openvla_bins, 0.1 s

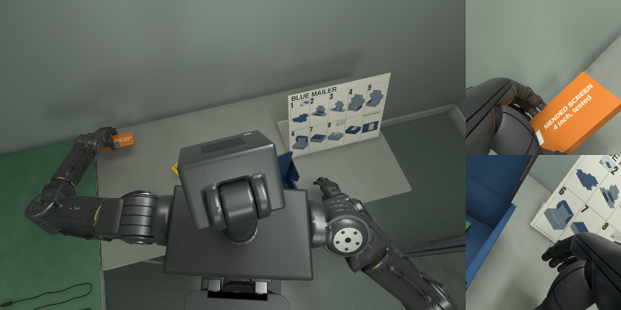R 339 152 1084, -7 33 94, -17 -93 32, 76, tips 13 -5 105, 18 84 105, 4 84 105, -10 84 102, -23 83 88. L -493 -57 1157, 3 39 92, 15 91 -39, 53, tips 14 -8 105, 18 -74 106, 3 -74 105, -10 -73 102, -23 -69 92. Base. Camera 1947, -3 -40 -92

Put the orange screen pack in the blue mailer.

128 128 128 128 128 128 240 128 128 128 128 128 128 128 128 128 128 128 128 128 128 128 128 128 128 128 128 128 122 127 127 127 128 128 128 128 128 128 128 128 128 128 128 128 128 128 128
